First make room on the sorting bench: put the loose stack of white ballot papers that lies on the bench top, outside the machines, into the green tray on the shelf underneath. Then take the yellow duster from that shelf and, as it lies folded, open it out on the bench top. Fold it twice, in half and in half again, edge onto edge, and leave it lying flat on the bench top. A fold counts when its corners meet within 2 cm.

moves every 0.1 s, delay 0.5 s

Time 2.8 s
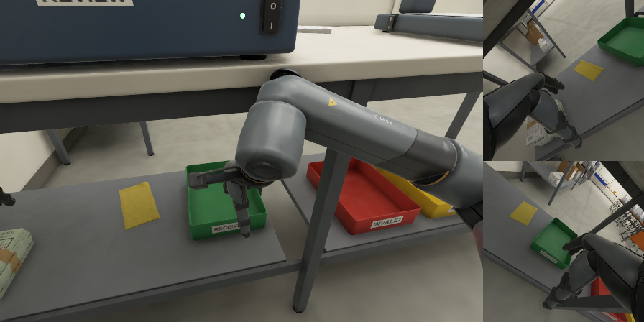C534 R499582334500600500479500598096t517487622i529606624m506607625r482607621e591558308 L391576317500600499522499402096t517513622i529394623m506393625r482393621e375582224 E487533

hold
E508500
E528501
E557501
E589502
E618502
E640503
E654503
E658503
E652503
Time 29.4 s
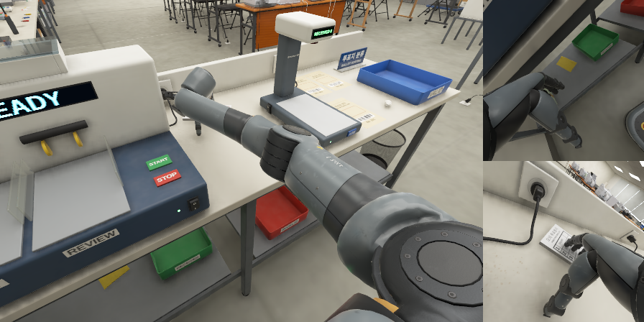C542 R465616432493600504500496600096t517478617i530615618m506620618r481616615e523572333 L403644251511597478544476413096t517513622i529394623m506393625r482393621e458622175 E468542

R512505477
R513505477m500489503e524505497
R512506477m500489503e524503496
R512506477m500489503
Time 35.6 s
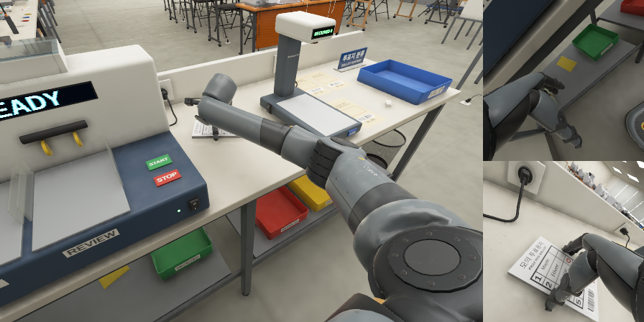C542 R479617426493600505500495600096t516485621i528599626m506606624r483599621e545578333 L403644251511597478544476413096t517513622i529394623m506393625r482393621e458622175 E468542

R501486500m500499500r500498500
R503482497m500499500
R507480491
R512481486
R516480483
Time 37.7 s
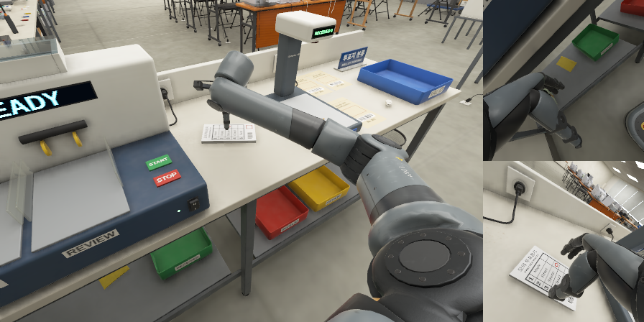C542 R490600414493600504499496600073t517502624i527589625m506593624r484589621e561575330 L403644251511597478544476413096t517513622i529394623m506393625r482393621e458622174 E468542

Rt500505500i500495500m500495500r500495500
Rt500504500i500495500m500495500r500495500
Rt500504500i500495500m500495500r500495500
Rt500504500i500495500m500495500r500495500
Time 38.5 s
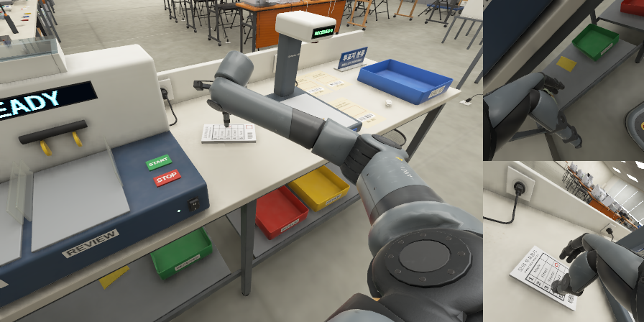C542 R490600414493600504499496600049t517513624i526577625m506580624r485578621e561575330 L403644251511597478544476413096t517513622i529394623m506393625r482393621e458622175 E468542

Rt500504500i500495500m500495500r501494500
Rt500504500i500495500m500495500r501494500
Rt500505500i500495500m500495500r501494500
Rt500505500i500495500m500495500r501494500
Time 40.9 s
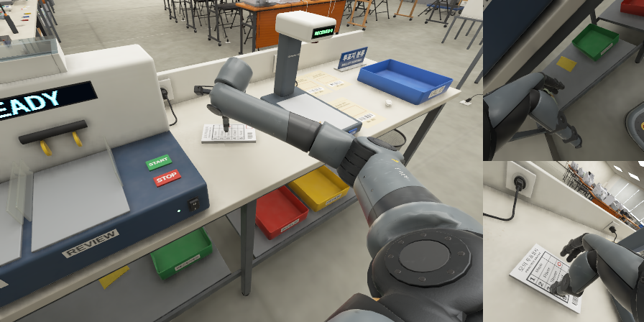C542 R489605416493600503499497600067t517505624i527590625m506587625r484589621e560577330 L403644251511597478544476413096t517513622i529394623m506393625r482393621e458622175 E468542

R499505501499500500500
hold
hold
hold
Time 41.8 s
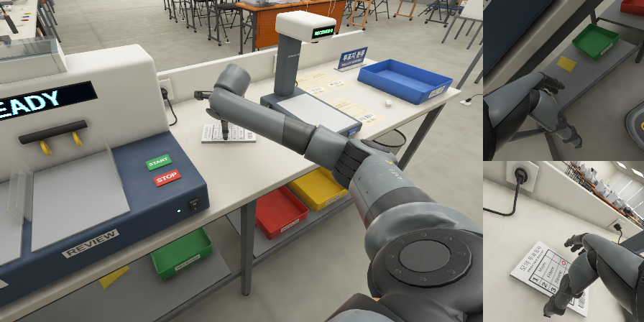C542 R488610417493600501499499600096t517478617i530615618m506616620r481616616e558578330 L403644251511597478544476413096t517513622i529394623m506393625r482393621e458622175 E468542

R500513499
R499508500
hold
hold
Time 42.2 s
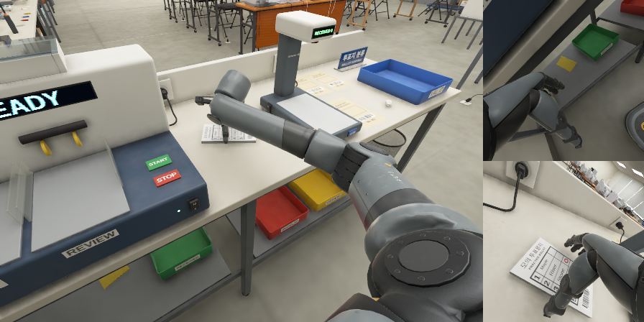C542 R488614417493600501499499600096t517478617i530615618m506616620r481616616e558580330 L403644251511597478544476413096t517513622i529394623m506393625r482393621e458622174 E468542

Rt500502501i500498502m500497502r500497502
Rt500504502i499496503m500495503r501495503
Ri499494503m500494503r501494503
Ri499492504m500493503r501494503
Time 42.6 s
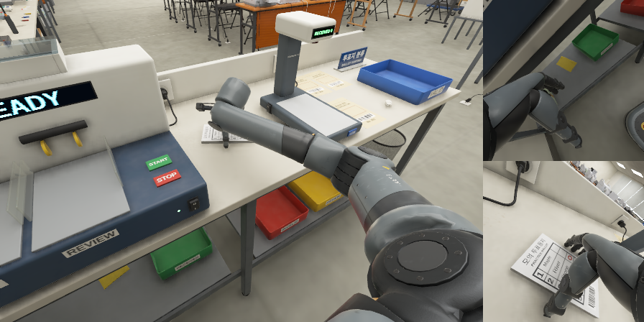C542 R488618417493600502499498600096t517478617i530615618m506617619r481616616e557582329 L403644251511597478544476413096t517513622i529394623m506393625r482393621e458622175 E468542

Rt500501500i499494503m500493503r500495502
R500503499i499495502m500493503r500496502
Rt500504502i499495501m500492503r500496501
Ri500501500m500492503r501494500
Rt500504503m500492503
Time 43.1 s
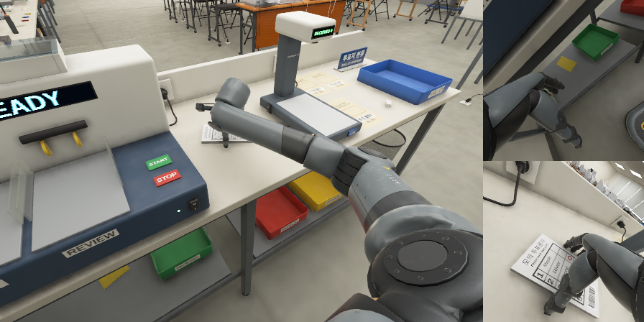C542 R488618418493600502500498600096t517481618i530611621m506616620r482611619e557582329 L403644251511597478544476413096t517513622i529394623m506393625r482393621e458622175 E468542

Rt500504502r500495500
Rt500505502i500501499m500492502r500500501
Rt500506502m500491502r500501500
Rt500501501
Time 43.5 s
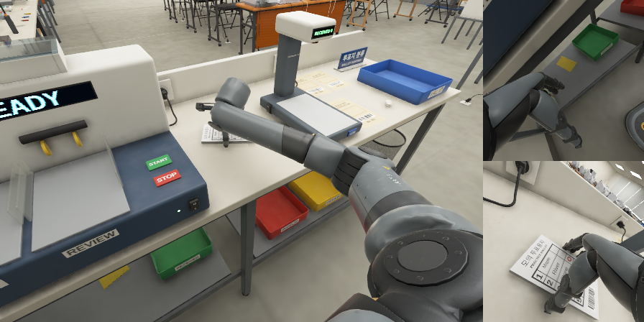C542 R488618418493600503499497600096t517482619i529604624m506614622r482606621e558582329 L403644251511597478544476413096t517513622i529394623m506393625r482393621e458622175 E468542

Ri500502499
Ri500502499
Ri500502499
Rm500498501
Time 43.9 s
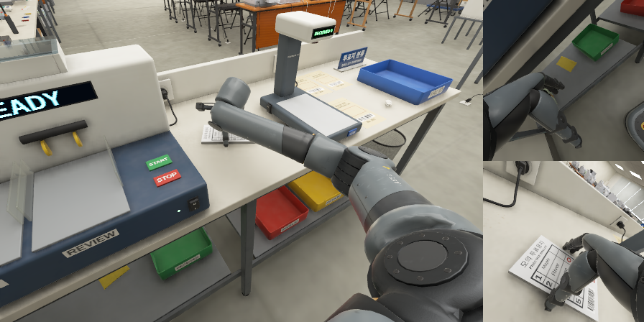C542 R488617418493600503499497600096t517485621i529607623m506613623r483601621e558582329 L403644251511597478544476413096t517513622i529394623m506393625r482393621e458622175 E468542

Rt500513504i500497501m500496501r500502500
Rt500521505i500493502m500494501
Rt500527505i499489503m500491501
Rr500497501
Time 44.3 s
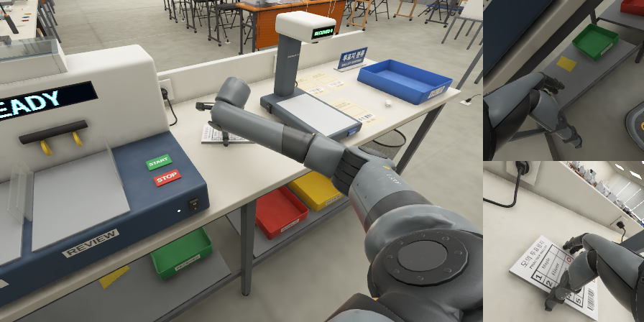C542 R488617418493600503499497600096t517485621i529608622m506611623r482602621e558581329 L403644251511597478544476413096t517513622i529394623m506393625r482393621e458622175 E468542

Ri499490503m500493502r501493502
Rt501520503
hold
hold
R501501500
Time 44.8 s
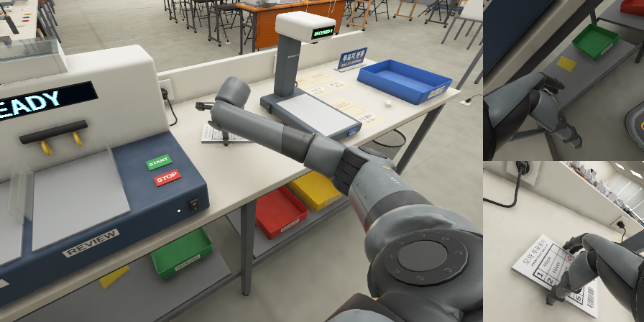C542 R488617418493600502499498600096t517493624i529606622m506609623r482606620e558581330 L403644251511597478544476413096t517513622i529394623m506393625r482393621e458622175 E468542

R501496500
R500490500
R500485500
R500483500
R500485500
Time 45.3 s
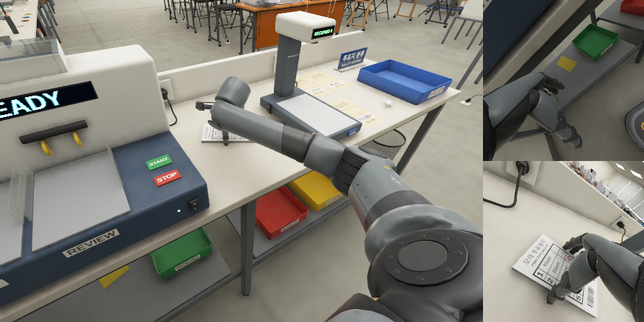C542 R488617418493600502499498600096t517494624i529606623m506608624r482606621e558581330 L403644251511597478544476413096t517513622i529394623m506393625r482393621e458622175 E468542

R500491500
hold
hold
R510497490500498500500e517498496
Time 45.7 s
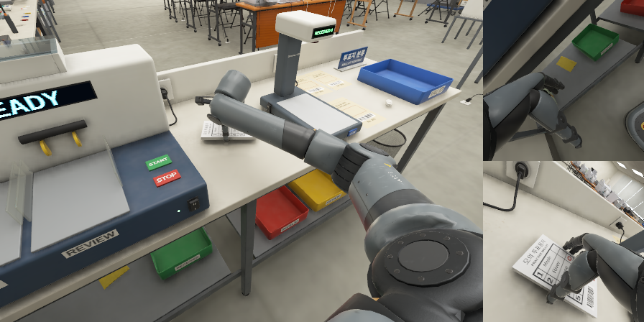C542 R488613417493600501499499600096t517494624i529606623m506607624r482606621e558580330 L403644251511597478544476413096t517513622i529394623m506393625r482393621e458622175 E468542

R520495480500497500500e532498491
R525495476500496500500e537497488
R525495476500496500500
R524495477500496500500
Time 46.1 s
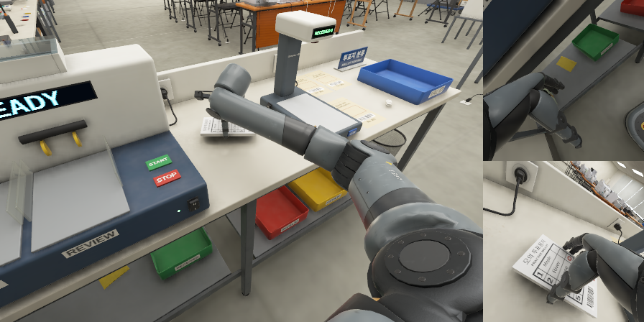C542 R488610417493600501499499600096t517494624i529606623m506607624r482606621e557579330 L403644251511597478544476413096t517513622i529394623m506393625r482393621e458622174 E468542

R524496476499496500500
R526496476499496500500
R529497476499495500500
R530498476499495500500
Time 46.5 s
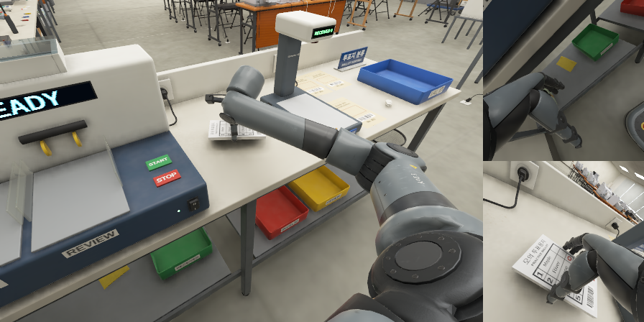C542 R496608409493600501495498600096t517494624i529606623m506607624r482605621e568578327 L403644251511597478544476413096t517513622i529394623m506393625r482393621e457622175 E468542

R531499475499495500500
R532499475499494500500
R532499475500494500500i499489503m500497500
R531499475500494500500
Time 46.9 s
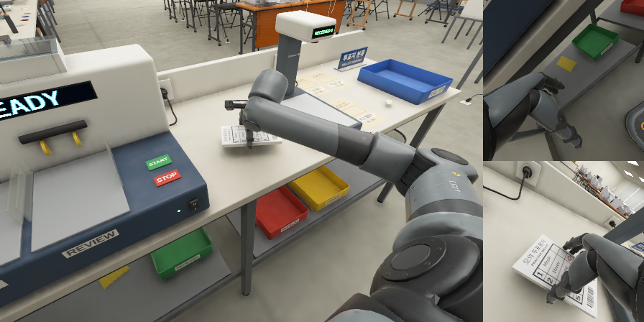C542 R507607399493600501489498599096t517494624i529606623m506607624r482605621e583575320 L403644251511597478544476413096t517513622i529394623m506393625r482393621e458622174 E468542

R531500475499494500500
R531500475499495500500
R532500475499495500500
R533499475500494499500
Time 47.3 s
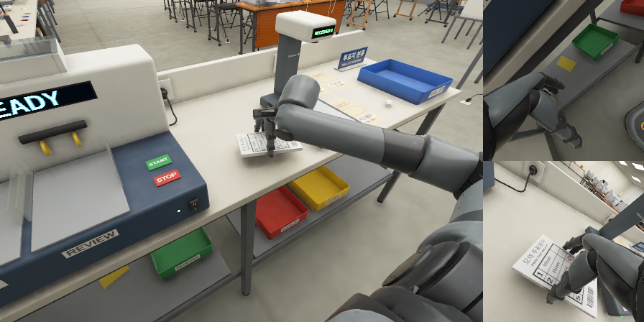C542 R520606389493600500480498598096t517494624i529606623m506607624r482605621e598568308 L403644251511597478544476413096t517513622i529394623m506393625r482393621e458622174 E468542

R533499475500494499500
R533499476499495499500
R533500476499495500500
R532500475499494500500
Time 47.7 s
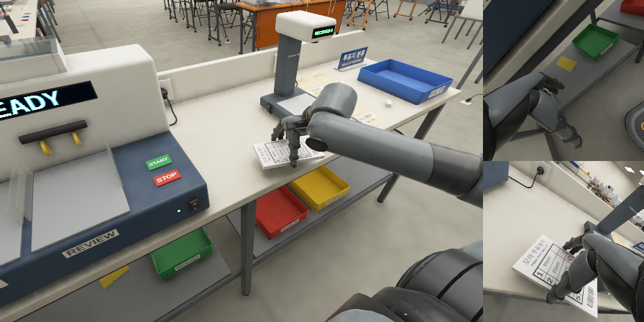C542 R533606378492600500472498596096t517494624i529606623m506607624r482605621e608566293 L403644251511597478544476413096t517513622i529394623m506393625r482393621e458622174 E468542

R531501476500494500500e503505462
R526506478500495499500
R520512481499496499500
R511520486499496500500
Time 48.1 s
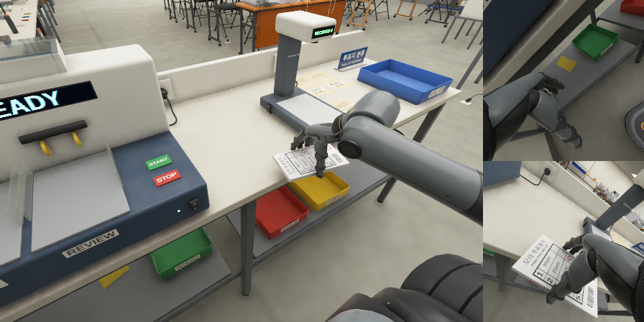C542 R547606367493600499464498593096t517494624i529606623m506607624r482605621e613574275 L403644251511597478544476413096t517513622i529394623m506393625r482393621e458622175 E468542

R503528489
R498534491500498500500
R494536493500498500500
R492538494500498500500
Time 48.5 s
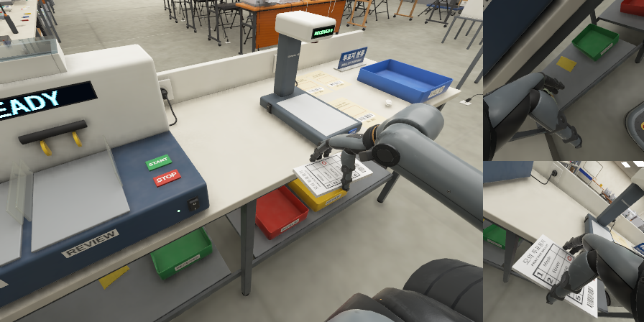C542 R559608357493600499457498590096t517494624i529606623m506607624r482605621e614577259 L403644251511597478544476413096t517513622i529394623m506393625r482393621e457622175 E468542

R492538494500498500500
R492538493500498500500
R492537493500498500500
R490535493500498500500
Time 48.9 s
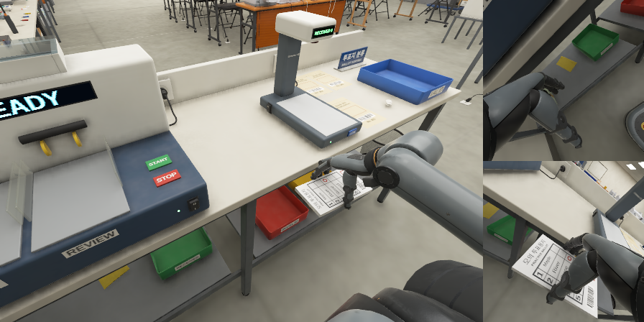C542 R560621352493600498453498588096t517494624i529606623m506607624r482605621e613580251 L403644251511597478544476413096t517513622i529394623m506393625r482393621e458622175 E468542

R487534492500498500500
R483530489
R479526487501499500500
R474522485
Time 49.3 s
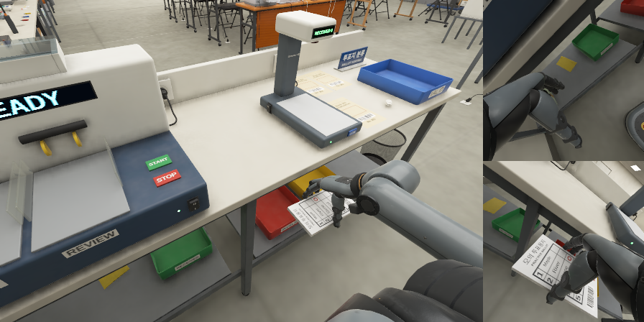C542 R557638350493600497450499587096t517494624i529606623m506607624r482605621e611584249 L403644251511597478544476413096t517513622i529394623m506393625r482393621e458622174 E468542

R471519483
R470518482
R469517483
R469517482
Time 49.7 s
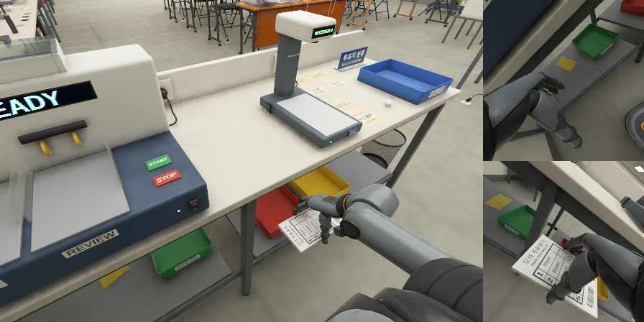C542 R551652346493600497448499585096t517494624i529606623m506607624r482605621e608590248 L403644251511597478544476413096t517513622i529394623m506393625r482393621e458622174 E468542

R469515482
R468512482
R467509482
R466505482
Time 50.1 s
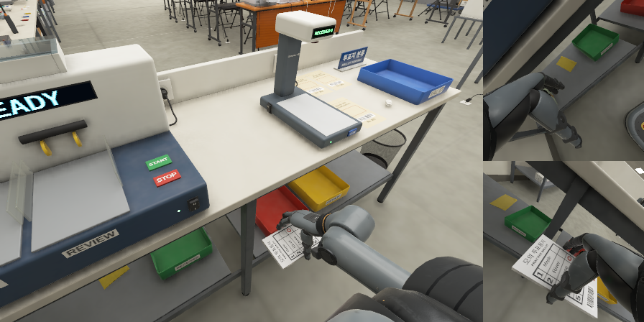C542 R538661339494600498448499585096t517494624i529606623m506607624r482605621e601598245 L403644251511597478544476413096t517513622i529394623m506393625r482393621e458622174 E468542

R466502481
R465499481
R464499481t500519503r501493502
R465499481
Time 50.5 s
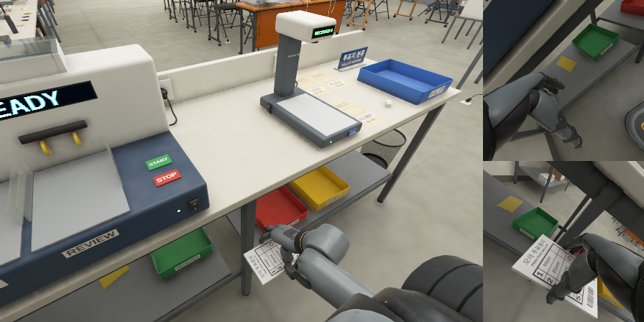C542 R524668331494600498448499585096t517494624i529606623m506607624r482605621e593606240 L403644251511597478544476413096t517513622i529394623m506393625r482393621e458622175 E468542

R465500481
R465499481e481507495
R467499482e490506503
R480500489e497503505
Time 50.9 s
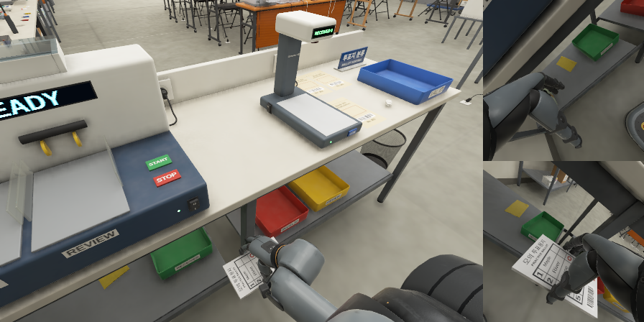C542 R509669323494600498448499585096t517494624i529606623m506607624r482605621e583612236 L403644251511597478544476413096t517513622i529394623m506393625r482393621e458622175 E468542

R493500496e500501503
hold
hold
hold
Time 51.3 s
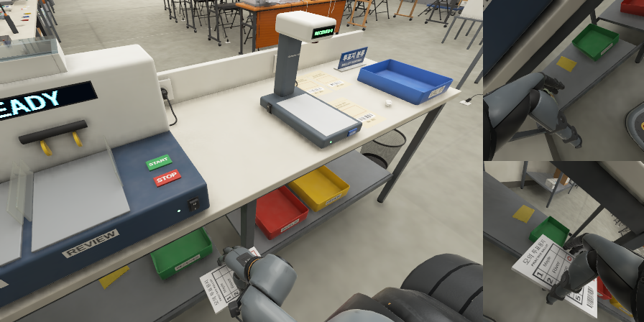C542 R494669315494600498448499585096t517493624i529606623m506607624r482605621e573616232 L403644251511597478544476413096t517513622i529394623m506393625r482393621e458622175 E468542

R501501500 L500502500
R501505500e501506500 L500505500e500506500
R500509500e500511500 L500509500e499511501
R500512500e500515500 L500513500e499515501
R500515500e500517500 L500516500e500517500
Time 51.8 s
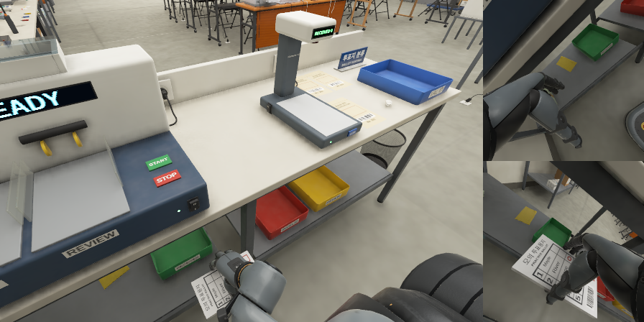C542 R490669313494600498448499585096t517493624i529606623m506607624r482605621e572617234 L403644251511597478544476413096t517513622i529394623m506393625r482393621e458622174 E468542

R500520500e500520500 L500520500e500520500
R500523500e500521500 L500523500e501520499
R500525500e500521500 L500526500e502520498
R500524500e500521500 L500525500e501520499
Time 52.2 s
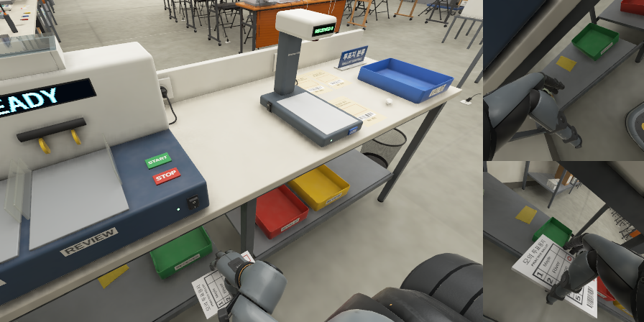C542 R490669313494600497448499585096t517493624i529606623m506607624r482605621e572617234 L403644251511597478544476413096t517513622i529394623m506393625r482393621e458622175 E468542

R500521500e500521500 L500521500e500521500
R500520500e500521499 L500520500e500521500
R500520500e500521499 L500521500e501521500
R500519500e500521500 L500520500e500521500
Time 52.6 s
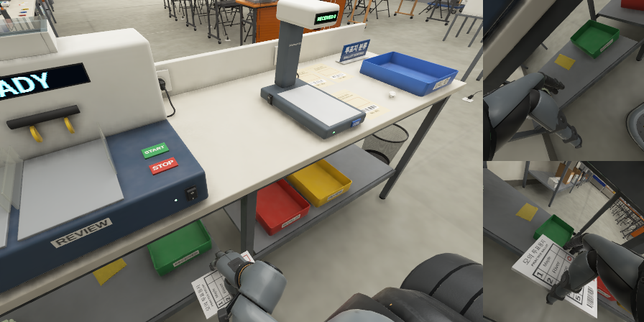C542 R490670313494600497447499585096t517493624i529606623m506607624r482605621e572617234 L403645251511597478544476413096t517513622i529394623m506393625r482393621e458622174 E468542

R500519500e500520500 L500519500e500521500
R500521500e500520500 L500521500e500520499
R500521500e500520500 L500521500e500520499
R500518500e500520500 L500519500e500520500
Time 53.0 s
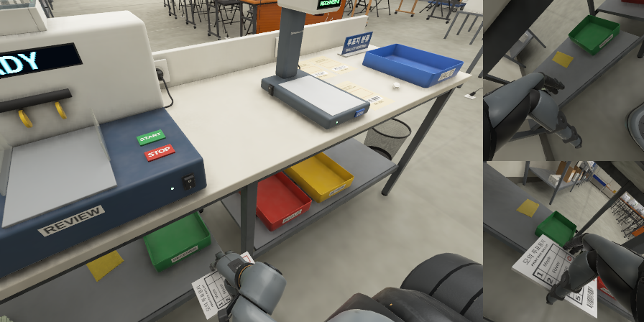C542 R490671313493600497447499585096t517493624i529606623m506607624r482605621e572617234 L403646251511597478544476413096t517513622i529394623m506393625r482393621e458622174 E468542

R500518500e500520500 L500518500e500520500
R500519500e500520500 L500519500e500520500
R500519500e500520500 L500519500e500520500
R500518500e500520500 L500519500e500520500
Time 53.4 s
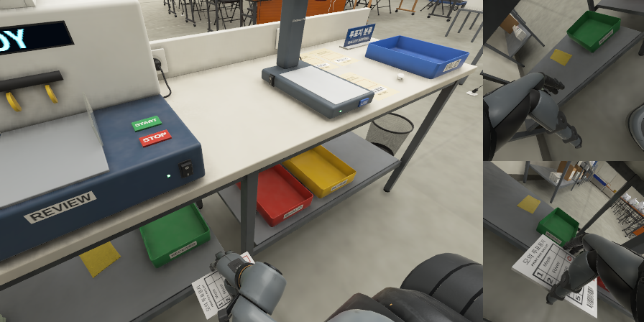C542 R490671313494600497447499585096t517493624i529606623m506607624r482605621e572617234 L403646251511597478544476413096t517513622i529394623m506393625r482393621e458622174 E468542

R500520500e500520500 L500521500e501520500
R500520500e500520500 L500521500e501520500
R500520500e500520500 L500520499e500520500
R500518500e501520500 L500519500e500520500
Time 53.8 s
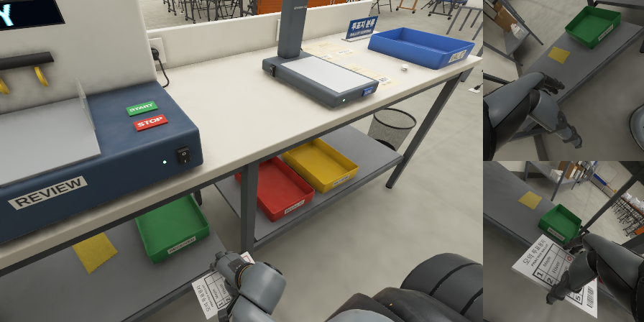C542 R490671313494600497448499585096t517493624i529606623m506607624r482605621e572617234 L403646251511597478544476413096t517513622i529394623m506393625r482393621e458622174 E468542

R500520500e500520500 L500520500e500520500
R500519500e500520499 L500520500e500520500
R500519500e500520499 L500520500e500520500
R500520500e501520500 L500520500e500520500
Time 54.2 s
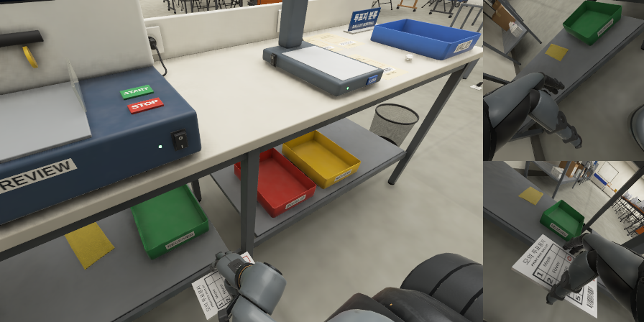C542 R490671313494600497448499585096t517493624i529606623m506607624r482605621e572617234 L403646251511597478544476413096t517513622i529394623m506393625r482393621e458622174 E468542

R500519500e501520500 L500519500e500520500
R500519500e500520500 L500520500e500520500
R500519500e500520499 L500519500e500520500
R500519500e500520499 L500519500e500520500
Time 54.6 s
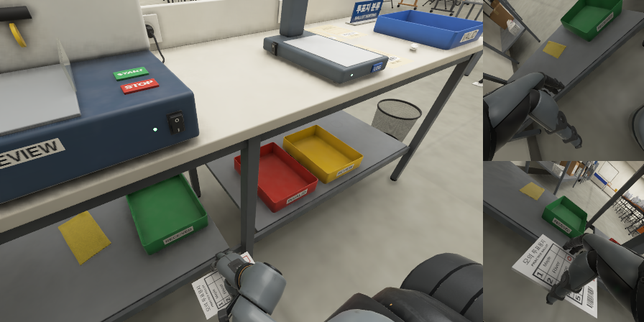C542 R490671313494600497448499585096t517493624i529606623m506607624r482605621e572617234 L403646251511597478544476413096t517513622i529394623m506393625r482393621e458622174 E468542

R500519500e501520500 L500519500e500520500
R500519500e501520500 L500520500e500520500
R500519500e500520500 L500520500e500520500
R500518500e500520499 L500519500e500520500
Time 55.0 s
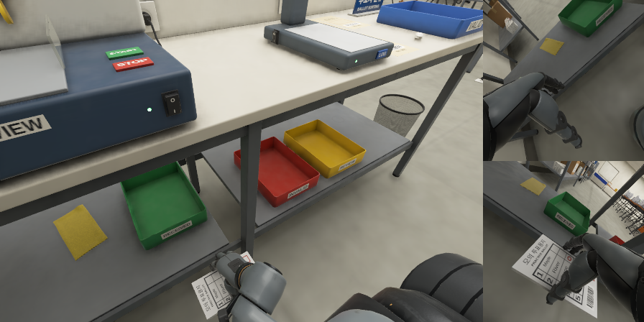C542 R490671313493600497447499585096t517493624i529606623m506607624r482605621e572617234 L403646251511597478544476413096t517513622i529394623m506393625r482393621e458622174 E468542

R500517500e501520499 L500517500e499520500
R500514500e501520500 L500514500e498521501
R500510500e501514500 L500510500e499516501
R500505500e501507500 L500506500e500508501
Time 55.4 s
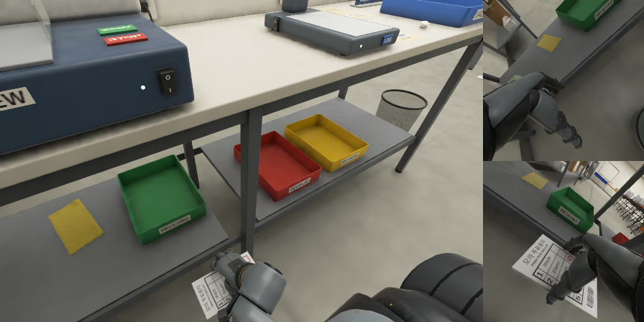C542 R490671313494600497448499585096t517493624i529606623m506607624r482605621e572617234 L403646251511597478544476413096t517513622i529394623m506393625r482393621e458622174 E468542

R500502500 Le500502500
hold
hold
hold
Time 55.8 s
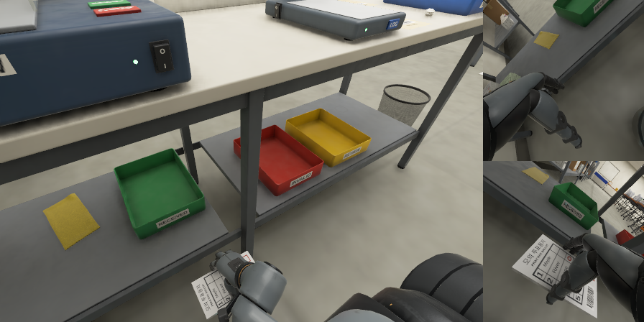C542 R490669313493600497448499585096t517493624i529606623m506607624r482605621e572617234 L403644251511597478544476413096t517513622i529394623m506393625r482393621e458622174 E468542

E511501
E536504
E567507
E592510
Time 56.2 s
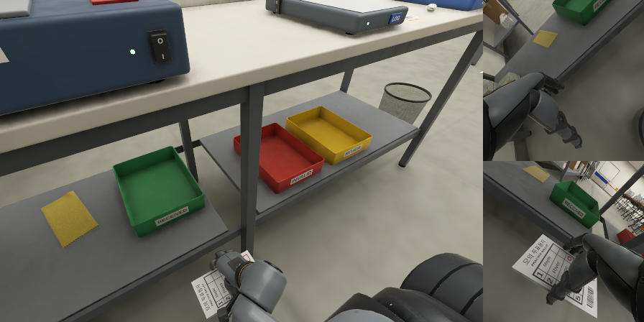C542 R490669313494600497448499585096t517493624i529606623m506607624r482605621e572617234 L403644251511597478544476413096t517513622i529394623m506393625r482393621e457622175 E468542

E599510
E584508
Rt500518503i500488503 E553505
hold
hold
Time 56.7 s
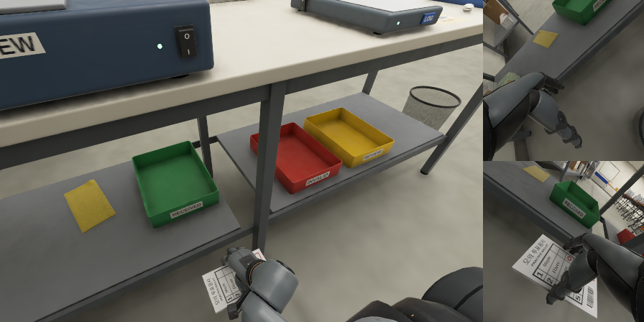C543 R501669314493600498458499591096t517493624i529606623m506607624r482605621e573617225 L406644262508597477533476409096t517513622i529394623m506393625r482393621e451622180 E475543

hold
hold
hold
hold
